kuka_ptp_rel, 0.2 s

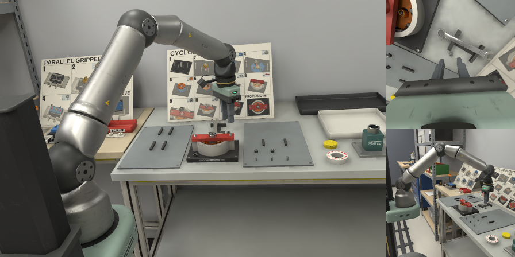R joints 24 43 -12 75 9 63 19, 570 -321 56, -1 0 -100, 83 57 0, 30. Torso joints 478. Base. Camera -603 -403 518, 91 16 -39, 14 -99 -10

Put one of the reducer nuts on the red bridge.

PTP_REL {A1 0.04, A2 0.74, A3 0.10, A4 -0.05, A5 0.11, A6 -0.65, A7 -0.02}
